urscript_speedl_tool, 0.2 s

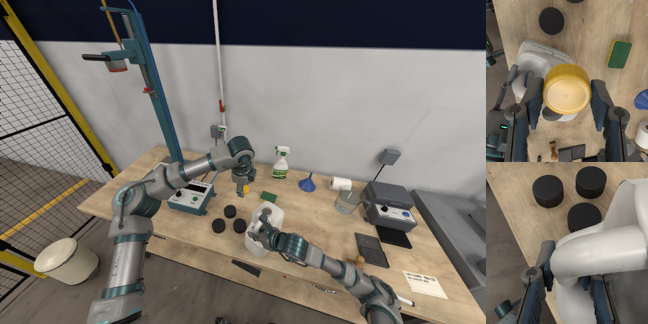R 45 676 352, -56 63 55, 70 0 71, 22. L 1 485 431, 4 98 20, 32 -20 92, 46. Base. Camera 1720, 0 63 78, 100 0 0

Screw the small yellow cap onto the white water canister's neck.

speedl(in_tool([-0.001, 0.001, -0.001, 0.00, 0.00, 0.00]), a=5) # right
rq_move(255) # right
speedl(in_tool([-0.186, -0.002, 0.024, 0.35, -0.02, -0.60]), a=5) # left
rq_move(158) # left
set_base([0.000, 0.000, 0.00])
